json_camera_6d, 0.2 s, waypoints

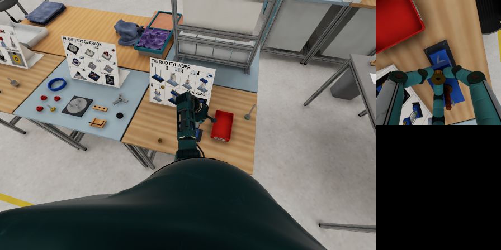R 55 -11 886, 0 50 87, -93 32 -18, 19, tips 0 -18 151, 16 9 151, -15 9 151. Base. Camera 1720, 0 -50 -87
{"arm": {"position": [0.055, -0.011, 0.886], "rotation": [0.367, 0.807, -0.463, -0.930, 0.321, -0.178], "gripper": 0.019, "thumb": [0.000, -0.018, 0.151], "index": [0.016, 0.009, 0.151], "middle": [-0.015, 0.009, 0.151]}, "base": [0.000, 0.000, 0.000]}

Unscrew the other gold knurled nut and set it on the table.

{"arm": {"position": [0.055, -0.012, 0.885], "rotation": [0.362, 0.810, -0.461, -0.932, 0.317, -0.176], "gripper": 0.007, "thumb": [0.000, -0.019, 0.151], "index": [0.017, 0.009, 0.151], "middle": [-0.016, 0.009, 0.151]}, "base": [0.000, 0.000, 0.000]}
